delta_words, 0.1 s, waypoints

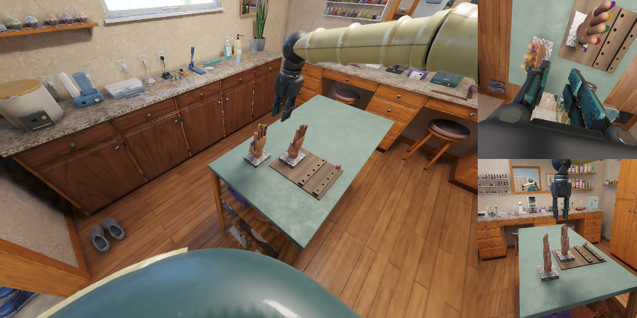R 172 376 627, -3 100 3, 69 4 -72, 34. Base. Camera 685, 0 72 70, 100 0 0

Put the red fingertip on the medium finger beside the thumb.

R right 113 down 26 near 24 tipnear 1 B500500500
